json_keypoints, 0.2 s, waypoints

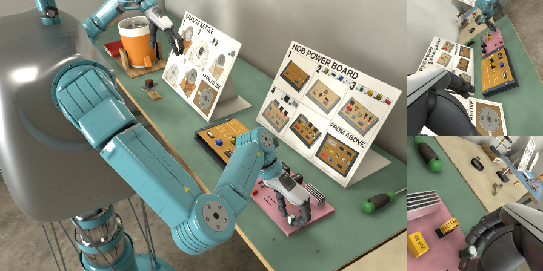R 432 -380 37, 0 0 -100, 33 -94 0, 24, tips 15 27 124, 24 66 126, 6 66 125. L 413 284 263, 0 0 -100, -42 91 0, 96, tips 15 12 123, 21 -106 124, 4 -106 125. Base. Camera -37 -891 808, 35 72 -60, 87 -48 -8
{"right": {"points": [431.7, -380.0, 157.1, 424.5, -359.3, 37.1, 438.9, -400.6, 37.1], "thumb": [14.9, 27.4, 124.1], "index": [23.9, 66.1, 125.5], "middle": [6.4, 66.2, 125.2]}, "left": {"points": [412.4, 284.4, 382.7, 388.6, 337.2, 262.7, 437.1, 231.8, 262.8], "thumb": [15.2, 12.0, 123.1], "index": [21.2, -105.7, 124.2], "middle": [4.1, -106.2, 125.3]}, "base": [0.0, 0.0, 0.000]}

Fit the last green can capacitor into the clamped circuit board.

{"right": {"points": [431.6, -379.5, 156.6, 424.4, -359.7, 36.5, 439.0, -399.7, 36.6], "thumb": [14.9, 28.5, 124.1], "index": [23.9, 64.6, 125.5], "middle": [6.4, 64.7, 125.2]}, "left": {"points": [412.9, 283.8, 382.6, 388.7, 336.4, 262.6, 437.6, 231.2, 262.7]}}
